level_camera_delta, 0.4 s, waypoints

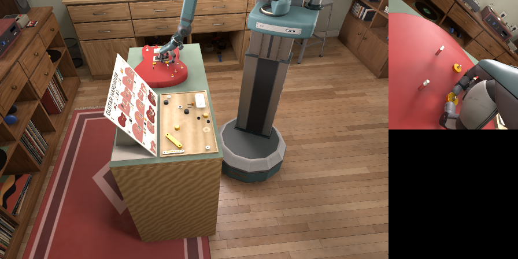R -179 825 1346, 1 100 0, -99 1 15, 7, tips 18 31 106, 18 62 108, 7 44 64. Base. Camera 1728, -2 72 69, 100 2 0

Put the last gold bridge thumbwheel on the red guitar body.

R500500500500500500506t500496500i500503500m500500500 B500500500
